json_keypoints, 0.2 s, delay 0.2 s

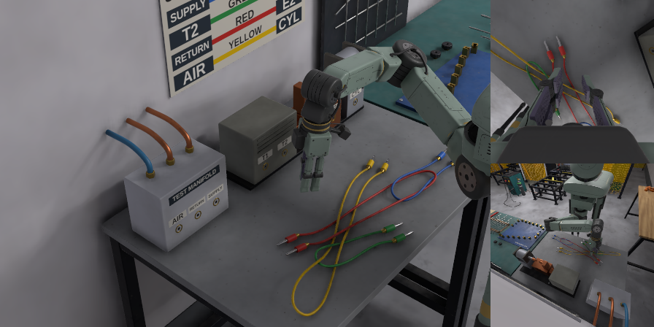R 557 239 958, 7 10 -99, 81 -58 0, 34. Base. Camera -281 1348 2048, 55 -58 -60, -75 -66 -4
{"arm": {"points": [548.4, 227.6, 1077.5, 534.8, 254.8, 958.3, 578.9, 223.3, 958.4]}, "base": [0.0, 0.0, 0.000]}

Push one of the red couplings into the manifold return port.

{"arm": {"points": [549.4, 258.0, 1009.7, 531.6, 284.1, 891.3, 578.9, 269.6, 891.4]}, "base": [-0.3, 0.1, 0.000]}
